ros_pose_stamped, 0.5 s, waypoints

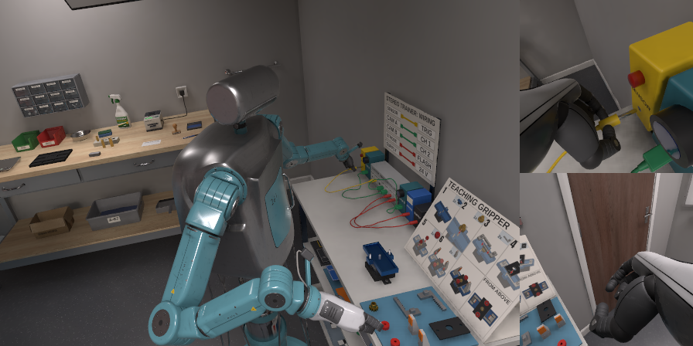R 400 -360 262, 39 60 -70, 84 -54 0, 12, tips 17 28 106, 18 66 108, 6 43 74. L 296 761 28, 44 6 -90, 44 -88 15, 2, tips 18 -35 105, 19 -58 107, 7 -45 63. Base. Camera 425 -960 933, -31 84 -45, 95 28 -13
right_pose: {position: {x: 0.3997, y: -0.3604, z: 0.2623}, orientation: {x: -0.809, y: -0.441, z: -0.342, w: 0.184}}
right_gripper: {position: 0.0115}
right_thumb: {thumb_x: 0.0169, thumb_y: 0.0281, thumb_z: 0.1060}
right_index: {index_x: 0.0176, index_y: 0.0657, index_z: 0.1080}
right_middle: {middle_x: 0.0065, middle_y: 0.0435, middle_z: 0.0743}
left_pose: {position: {x: 0.2963, y: 0.7614, z: 0.0280}, orientation: {x: 0.944, y: 0.240, z: 0.226, w: 0.023}}
left_gripper: {position: 0.0016}
left_thumb: {thumb_x: 0.0177, thumb_y: -0.0348, thumb_z: 0.1050}
left_index: {index_x: 0.0187, index_y: -0.0576, index_z: 0.1069}
left_middle: {middle_x: 0.0066, middle_y: -0.0452, middle_z: 0.0626}
base: {forward: 0.0000, left: 0.0000, turn_left: 0.000}

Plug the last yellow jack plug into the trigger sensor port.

right_pose: {position: {x: 0.3992, y: -0.3605, z: 0.2624}, orientation: {x: -0.809, y: -0.441, z: -0.343, w: 0.184}}
right_gripper: {position: 0.0116}
right_thumb: {thumb_x: 0.0166, thumb_y: 0.0273, thumb_z: 0.1060}
right_index: {index_x: 0.0176, index_y: 0.0656, index_z: 0.1080}
right_middle: {middle_x: 0.0065, middle_y: 0.0436, middle_z: 0.0738}
left_pose: {position: {x: 0.2885, y: 0.7574, z: 0.0279}, orientation: {x: 0.944, y: 0.240, z: 0.225, w: 0.024}}
left_gripper: {position: 0.0000}
left_thumb: {thumb_x: 0.0200, thumb_y: -0.0407, thumb_z: 0.1023}
left_index: {index_x: 0.0200, index_y: -0.0487, index_z: 0.1024}
left_middle: {middle_x: 0.0066, middle_y: -0.0450, middle_z: 0.0621}
base: {forward: -0.0001, left: 0.0000, turn_left: 0.000}
